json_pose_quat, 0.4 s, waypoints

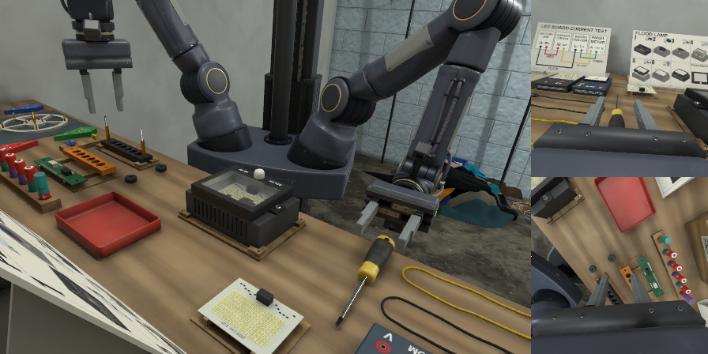R 424 -228 973, 0 0 -100, 72 -70 0, 39. L 493 320 863, 96 -26 -6, -26 -96 0, 53. Base. Camera 978 285 1163, -86 -27 -43, -32 94 5
{"right": {"position": [0.424, -0.228, 0.973], "rotation": [0.002, -0.921, -0.390, 0.001], "gripper": 0.039}, "left": {"position": [0.493, 0.320, 0.863], "rotation": [0.090, 0.721, -0.098, 0.681], "gripper": 0.053}, "base": [0.000, 0.000, 0.000]}

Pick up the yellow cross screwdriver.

{"right": {"position": [0.424, -0.228, 0.972]}, "left": {"position": [0.495, 0.320, 0.843], "rotation": [0.089, 0.720, -0.095, 0.682]}}
